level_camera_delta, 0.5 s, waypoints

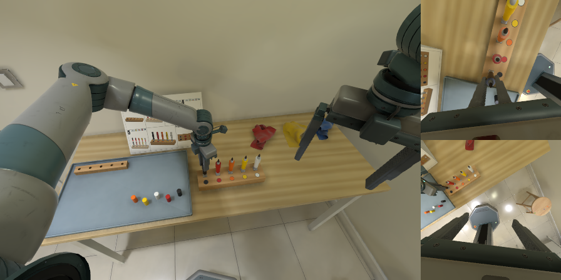R 259 327 216, 0 100 -1, 86 0 -51, 128. L -28 684 458, 0 100 0, 52 0 -85, 24. Base. Camera 815, 0 75 67, 100 0 0

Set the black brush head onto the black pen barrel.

R500500500500500500500 L500502500501507500476 B500500500
